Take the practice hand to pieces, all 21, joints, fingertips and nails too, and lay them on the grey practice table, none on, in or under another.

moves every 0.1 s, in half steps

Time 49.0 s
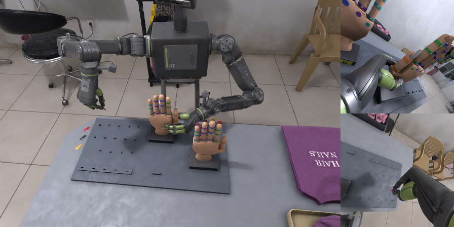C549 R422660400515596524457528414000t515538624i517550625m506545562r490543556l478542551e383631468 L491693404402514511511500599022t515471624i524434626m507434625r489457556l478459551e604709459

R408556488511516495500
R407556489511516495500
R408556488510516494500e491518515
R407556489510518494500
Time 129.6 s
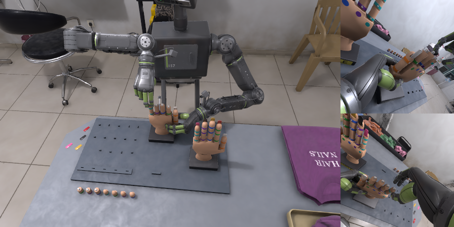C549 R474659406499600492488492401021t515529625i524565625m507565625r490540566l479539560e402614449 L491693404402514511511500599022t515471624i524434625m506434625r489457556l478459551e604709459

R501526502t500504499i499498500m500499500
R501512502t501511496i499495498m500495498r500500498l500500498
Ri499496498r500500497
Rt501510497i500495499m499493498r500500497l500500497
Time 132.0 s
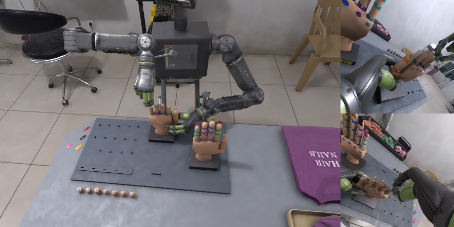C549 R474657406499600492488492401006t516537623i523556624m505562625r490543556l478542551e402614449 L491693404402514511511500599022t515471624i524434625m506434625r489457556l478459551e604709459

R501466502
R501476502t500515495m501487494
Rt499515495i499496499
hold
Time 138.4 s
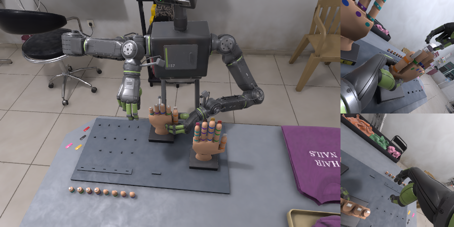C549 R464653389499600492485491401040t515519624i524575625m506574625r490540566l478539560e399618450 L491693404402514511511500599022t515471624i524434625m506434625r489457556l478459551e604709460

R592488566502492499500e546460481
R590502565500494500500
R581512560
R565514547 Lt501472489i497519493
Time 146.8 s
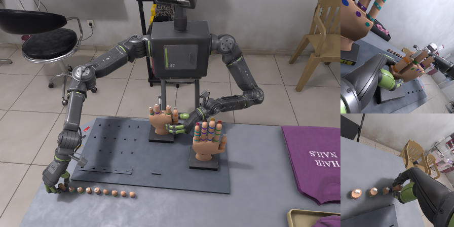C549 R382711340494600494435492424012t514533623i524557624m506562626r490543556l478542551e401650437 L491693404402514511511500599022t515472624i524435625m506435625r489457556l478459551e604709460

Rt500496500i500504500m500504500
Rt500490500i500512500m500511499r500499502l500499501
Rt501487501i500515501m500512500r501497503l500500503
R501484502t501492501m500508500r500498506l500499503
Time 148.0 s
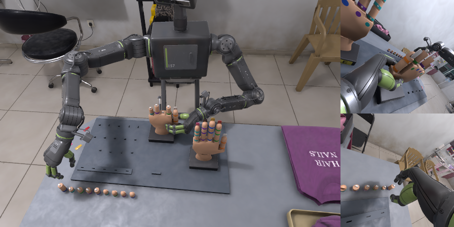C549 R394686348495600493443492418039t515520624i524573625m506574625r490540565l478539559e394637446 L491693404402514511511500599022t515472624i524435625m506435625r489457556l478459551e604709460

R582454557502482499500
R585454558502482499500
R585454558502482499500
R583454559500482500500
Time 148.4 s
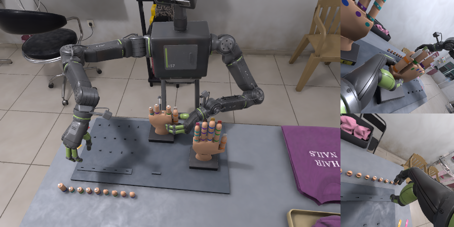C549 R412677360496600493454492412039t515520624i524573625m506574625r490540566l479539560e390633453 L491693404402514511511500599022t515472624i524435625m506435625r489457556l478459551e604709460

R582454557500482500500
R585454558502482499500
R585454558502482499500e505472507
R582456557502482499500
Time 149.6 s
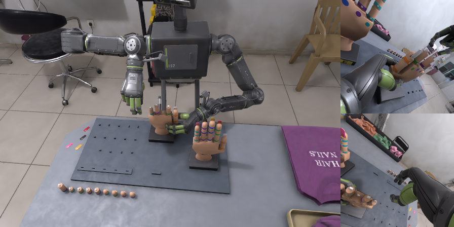C549 R466654396499600492487492401039t515520624i524573625m506574625r490540566l479539560e399615452 L491693404402514511511500599022t515472624i524435625m506435625r489457556l478459551e604710459

R577512555
R558512541
R540510529
R520504516
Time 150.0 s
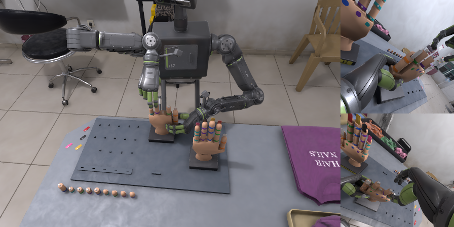C549 R479657405499600492488492401039t515520624i524573625m506574625r490540566l479539560e407611446 L491693404402514511511500599022t515472624i524435625m506435625r489457556l478459551e604710459

hold
hold
hold
hold
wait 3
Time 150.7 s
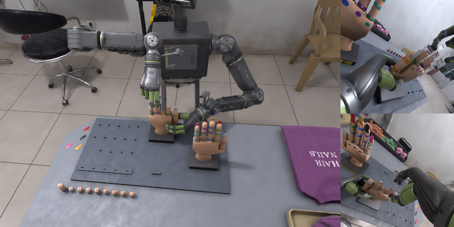C549 R480657405499600492489492401039t515520624i524573625m506574625r490540566l479539560e408610446 L491693404402514511511500599022t515472624i524435625m506435625r489457556l478459551e604710459

R499528503t500512500i500488500m500488500
R501556502
R501556502t500512500i500487500m500487500e498518486
R501538502t500504500i500494500m500494500e499510492
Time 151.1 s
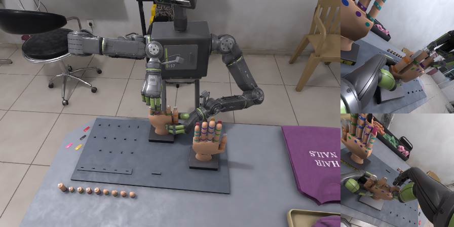C549 R480666405499600492489492401014t515532625i524560626m506562626r490540566l479539560e408614444 L491693404402514511511500599022t515472624i524435625m506435625r489457556l478459551e604709459

R499518503t500504500i500496500m500498500
Rt501510497i499495498m500494497r500500499l500500499
Rt502521492i498490496m500489495r500500497l500500497
R501500502t502522491i498489496m500488494l501500497
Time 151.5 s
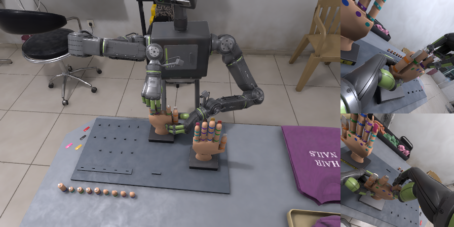C549 R480668405499600492488492401010t515535624i524558625m506561626r490540564l479539558e408614443 L491693404402514511511500599022t515472624i524435625m506435625r489457556l478459551e604709459

Rt501514495i499493497m500491496r500500497
Rt501513495r500500497l501501497
Rm499492496
Rt501514495i498494498r500500497l500500498
Rt501516494m500491496r500501497l500500498
Rt501518493i498492497m500490496l500500498
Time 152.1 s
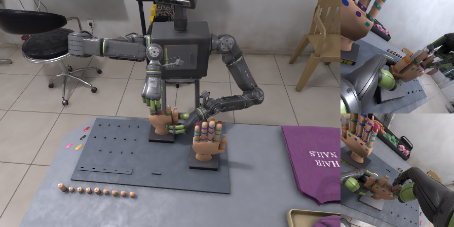C549 R480668405499600492488492401010t515534624i524558625m506560625r490540559l479540554e408614443 L491693404402514511511500599022t515472624i524435625m506435625r489457556l478459551e604709459

Rt501519493r500501498l500501498
Rr500501498l500501498
Rt501518493
hold
R501494502r499502499l500501499
R501490502
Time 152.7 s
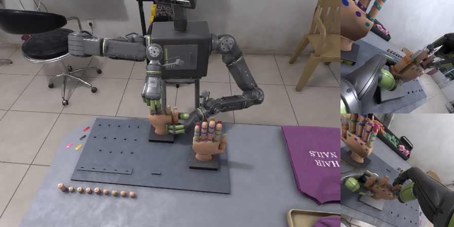C549 R480668405499600492488492401010t515534623i524558625m506560625r490542556l478541551e408614443 L491693404402514511511500599022t515472624i524435625m506435625r489457556l478459551e604709459

R501486502t501519493i498491497m500489495
R501484502t502522491i498490496m500488494
R502480504t502524490i498489495m499486493
R502480504
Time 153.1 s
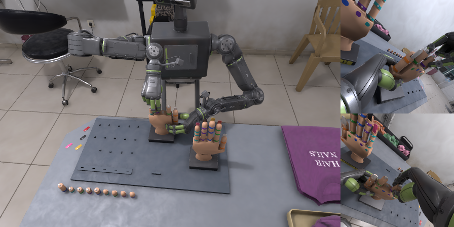C549 R480667405499600492488492401009t515535624i524557625m506560625r490543556l478542551e408614444 L491693404402514511511500599022t515472624i524435625m506435625r489457556l478459551e604709459

R501480502i498490496
R499486503t501516494i498494498m500491496
R499476503m501490496
R501462502
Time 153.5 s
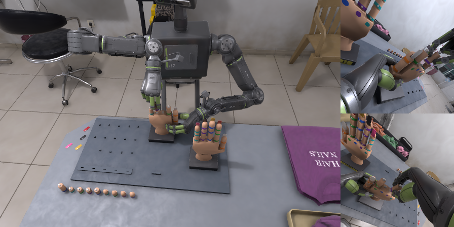C549 R480662405499600492489492401010t515535623i524558625m506560625r490543556l478542551e408612445 L491693404402514511511500599022t515472624i524435625m506435625r489457556l478459551e604709459

R501456502i498493497
R501458502
R499474503
hold
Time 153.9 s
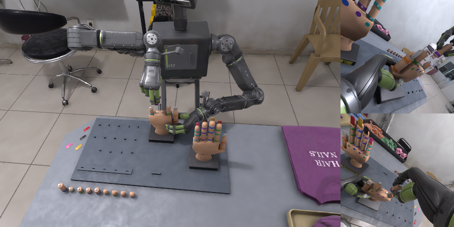C549 R480655405499600492489492401010t515534623i523558624m507561625r490543556l478542551e408610447 L491693404402514511511500599022t515472624i524435625m506435625r489457556l478459551e604709459

Rt502518494i499492498m499489495
Rt502518493m499488494
R498498501
R484496492502502499500i498493497
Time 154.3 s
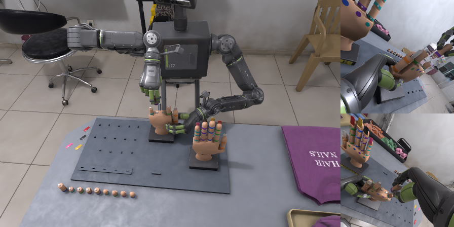C549 R480655405499600492489492401010t515534623i524557625m506560625r490543556l478542551e408610447 L491693404402514511511500599022t515472624i524435625m506435625r489457556l478459551e604709459

R463494479502504499500t501517494m499489495
R440492464502508499500e463518522
R420490453504512500500e459522526
R411492446504514500500e459526526
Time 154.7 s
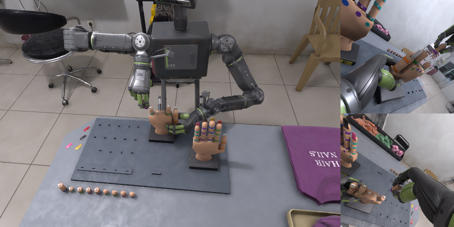C549 R468653398499600495483494402010t515534623i523557625m506560625r490543556l478542551e401614451 L491693404402514511511500599022t515472624i524435625m506435625r489457556l478459551e604709459

R405496444504514498500t502518494
R405504444502516499500t503521492i498491497m500488494
R407512443502516499500t503524490i498490496m500486493
R408520445501516502500t503527488i498488495m500485492
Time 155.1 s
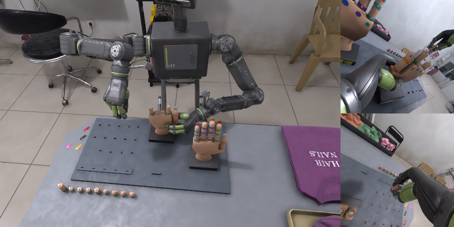C549 R447655385500600497472498404009t515534623i523557625m506560625r490543556l478542551e394621455 L491693404402514511511500599022t515472624i524435625m506435625r489457556l478459551e604709459

R411528446499516503500t503526489
R413536447496516502500i498489496
R414544449496516502500t503525489e485526506
R417546450496516502500t503524490i497491497e490522502
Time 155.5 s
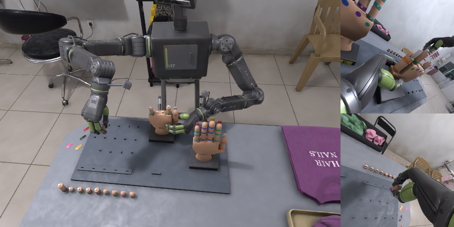C549 R428663374498600497461497408009t515535623i524557625m507560625r490543556l478542551e390627456 L491693404402514511511500599022t515472624i524435625m506435625r489457556l478459551e604709459

R417544450496516502500m498486493e494522496
R417544450496516502500t503522491e497524493
R417546450496516502500i498491496e503520486
R416546448498518501500t503521492m499487494
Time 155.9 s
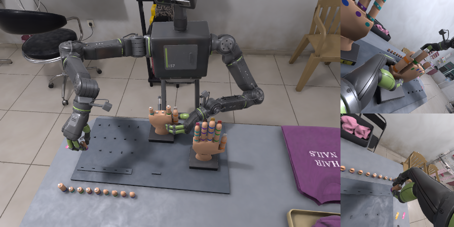C549 R409673363497600496450495414009t515535623i523558625m506560625r490543556l478542551e389632455 L491693404402514511511500599022t515472624i524435625m506435625r489457556l478459551e604709460

R418544448496516502500
R419546447496516502500t503522491
R418544448496516502500t503523490i498490496m501487493
R419544447496516502500
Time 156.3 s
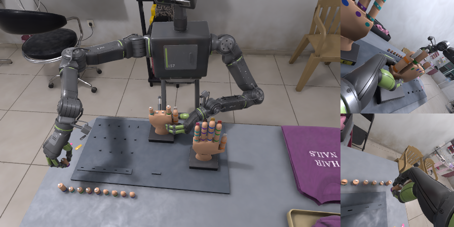C549 R390684351496600496440494420009t515535623i523558625m505560625r490543556l478542551e392636448 L491693404402514511511500599022t515472624i524435625m506435625r489457556l478459551e604709460

R423548450496516502500
R431564455496514502500
R448576463496512502500t502525490i498489496m499485493
R472578479
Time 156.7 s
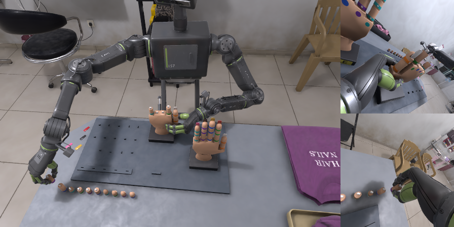C549 R374698342495600495432493427009t515535623i523558625m507560625r490543556l478542551e400645438 L491693404402514511511500599022t515472624i524435625m506435625r489457556l478459551e604709460

R494572492 Lt500471489m500515493
R504554498
R504534500t502517494i499493498m499488495
R503514501t501515495i499494498m499489495 Lm499514494
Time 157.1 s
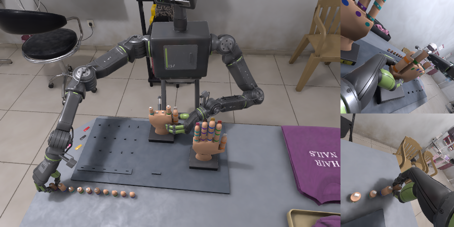C549 R373710341494600495431492428009t515535623i524558625m507560625r490543556l478542551e402651436 L491693404402514511511500599022t515472624i524435625m508435625r489457556l478459551e604709460

hold
Rt501515495m499490495
hold
hold
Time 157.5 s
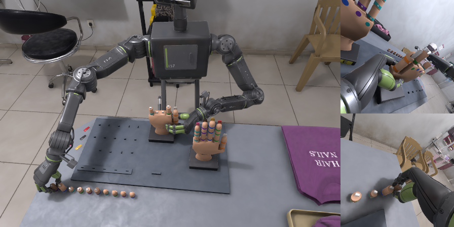C549 R373711341494600494431492428010t515534624i524557625m505560625r490543556l478542551e402651436 L491693404402514511511500599022t515472624i524435625m508435625r489457556l478459551e604709460

Rt502517494m500490495
R503496501
hold
R503496503
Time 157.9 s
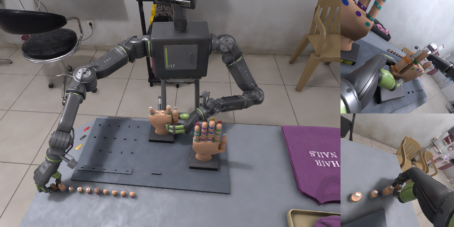C549 R373711341494600495431492428009t515534624i524557625m505560625r490543556l478542551e402651436 L491693404402514511511500599022t515472624i524435625m508435625r489457556l478459551e604709460

Rt502518493i498493497m500489495
hold
hold
R503498501t501509497i500496499m500494498
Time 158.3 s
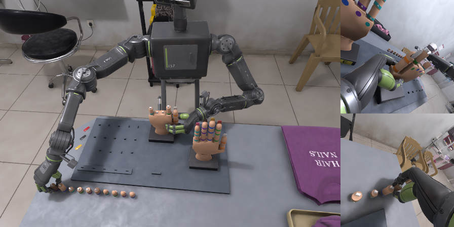C549 R373711341494600495431492428009t515534623i523558625m506560625r490543556l478542551e402651436 L491693404402514511511500599022t515472624i524435625m508435625r489457556l478459551e604709460

Rt500499500i501500500m500499500
Rt500498500i500502500m500502500
R501498502t500496500i500504500m500504500
Rt500490500i501512500m500511499r500499502l500499501 Lt501471488i496519493
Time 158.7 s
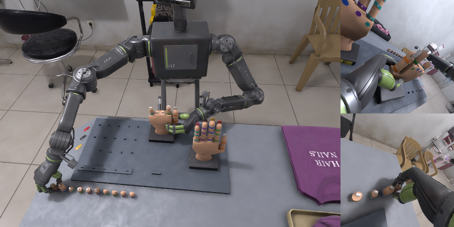C549 R373711341494600495431492428015t515532624i524560625m506562625r490543556l478542551e402651436 L491693404402514511511500599022t515472624i524435625m508435625r489457556l478459551e604709460

R501496502t500487501i500516501m500514500r501496503l501497503
R503482503t500491500i499511500m500509500r500499505l500499504
R503464503t500496500r500499504l501499503
R502442504m501500500r500501505l501499505
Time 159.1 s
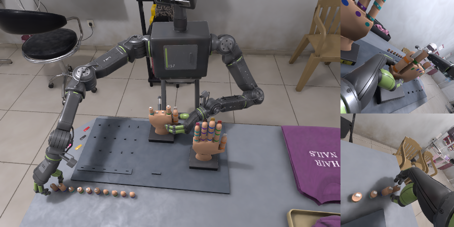C549 R373708341494600494431492428039t515520624i524574625m506575625r490541560l478540555e402650437 L491693404402514511511500599022t515472624i523435625m508435625r489457556l478459551e604709460

R507424506r500499505
R529418518500494500500l500500504 Lt501471489i498518494m498514494
R556422531500488500500r500500502
R574436543500486500500r500500501
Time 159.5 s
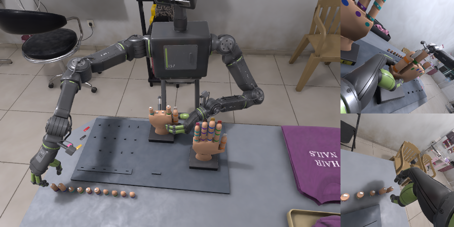C549 R379692344495600494434492425039t515520624i523574625m507575625r490540565l478539559e397642442 L491693404402514511511500599022t515472624i523435625m507435625r489457556l478459551e604709460

R585448549500484500500
R591456553500482500500e473470539
R593456552502480499500
R592456551502480499500
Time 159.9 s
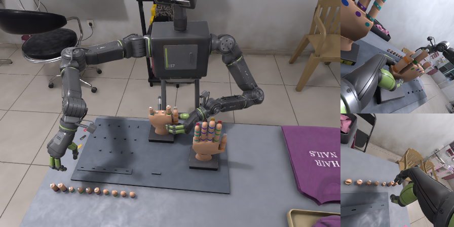C549 R398682354495600493445491417039t515520624i523574625m507575625r490540566l478539560e391635451 L491693404402514511511500599022t515472624i523435625m507435625r489457556l478459551e604709460

R592458551502482499500
R592458550502482499500
R592456550502480499500
R593456552502480499500
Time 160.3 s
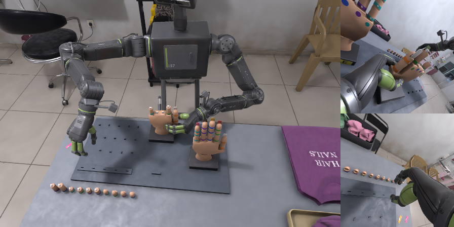C549 R417673364496600492457491410039t515520624i523574625m507575625r490540566l478539560e389632455 L491693404402514511511500599022t515472624i523435625m507435625r489457556l478459551e604709460

R592458550502482499500
R592458550502482499500
R592458550500480500500e516468496
R592456550500482500500
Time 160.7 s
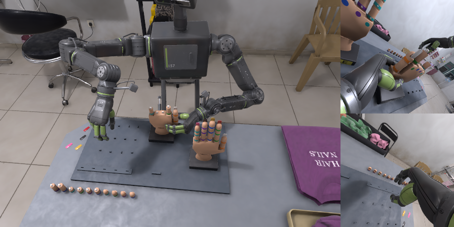C549 R437664374497600492470491405039t515520624i523574625m507575625r490540566l478539560e391626455 L491693404402514511511500599022t515472624i523435625m507435625r489457556l478459551e604709460

R591458551502482499500
R592460550502482499500
R593466552502484499500
R595474552500486500500
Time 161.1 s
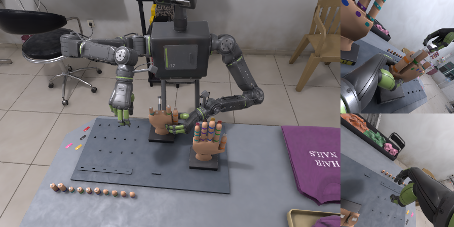C549 R456656385498600492482492402039t515520624i523574625m507575625r490540566l478539560e396620452 L491693404402514511511500599022t515472624i523435625m507435625r489457556l478459551e604709459

R596482553500488500500e545460477
R598492553502492499500
R596502553502494499500
R592512550
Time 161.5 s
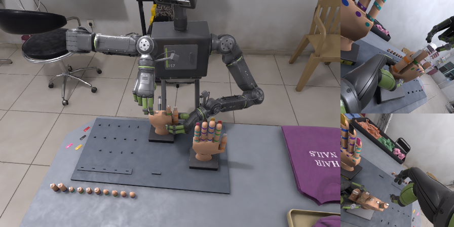C549 R477655396499600492488492401039t515520624i523574625m507575625r490540566l478539560e407612446 L491693404402514511511500599022t515472624i523435625m507435625r489457556l478459551e604709459

R585514547
R565512538
R544508527
R521504515
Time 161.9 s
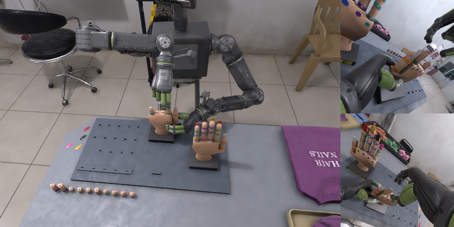C549 R492658403499600492489492401039t515520624i523574625m507575625r490540566l478539560e419608440 L491693404402514511511500599022t515472624i523435625m507435625r489457556l478459551e604710459

hold
Lt500471489
hold
hold
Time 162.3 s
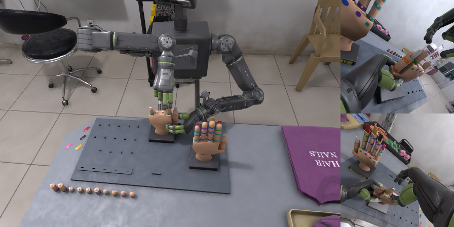C549 R493658404499600493489492401039t515520624i523574625m507575625r490540566l478539560e420607440 L491693404402514511511500599022t515472624i523435625m507435625r489457556l478459551e604709459

hold
R499498503
hold
R499498503
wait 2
R498524501t500511501i500490501m500489501
R498550501e502514488
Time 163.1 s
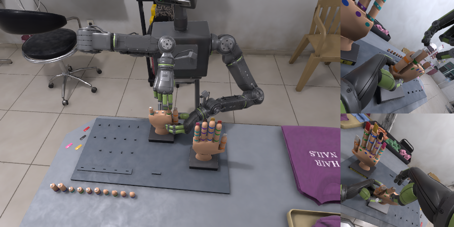C549 R492661404499600493489492401029t515525625i524569626m507569626r490540566l478539560e420608439 L491693404402514511511500599022t515472624i523435625m507435625r489457556l478459551e604709459

R501552502t500511500i500488500m500488500
R501536502t501503499i500497499m500497499
R499516503t501513496i499492498m499493497r500500498l501500498
R500504504t502522492i498489496m499489495r500500497
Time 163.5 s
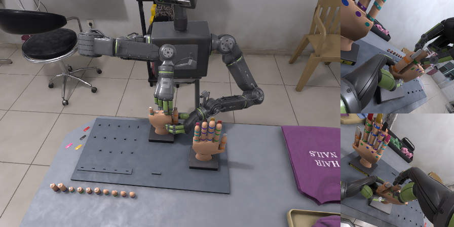C549 R492668404499600493489492401012t515534623i523560625m506562625r490540565l479539559e420611437 L491693404402514511511500599022t515472624i523435625m507435625r489457556l478459551e604709459

Rt502517494i499492497m499491496r500500497l501500497
Rt502516494i499492497m500490496r500500497
Rt502518493i499491497m500489495r500500497l501500497 Lt499471489i499517494m498515493
Rt501519493m500488495r500500497
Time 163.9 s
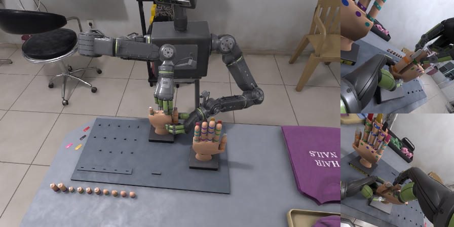C549 R492668404499600492489492401010t516535623i524560624m506562625r490540561l479539555e420611437 L491693404402514511511500599022t515472624i524435625m506435625r489457556l478459551e604709460

Ri498490497r500500497l500500498
Rt501520492r500501497l500500498
Rl500500498
Rt502521491i498490496m499487494r500501498l500501498
Rt502522491i498489496
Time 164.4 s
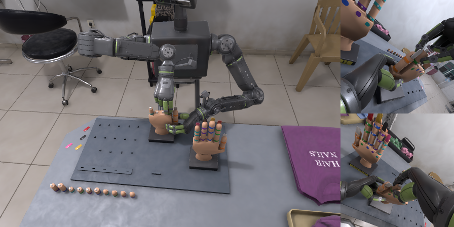C549 R492668404499600492489492401010t516535623i523559625m506561625r490541557l479540552e420611437 L491693404402514511511500599022t515472624i524435625m506435625r489457556l478459551e604709459

Rr499501499
Rt502523491l500501499
Rt502523490i498488495m500486494r500501499
R501494502t502524490r500502499l500501499
R501490502
R501488502t502526488i498487495m499485493
R501484502t502527488
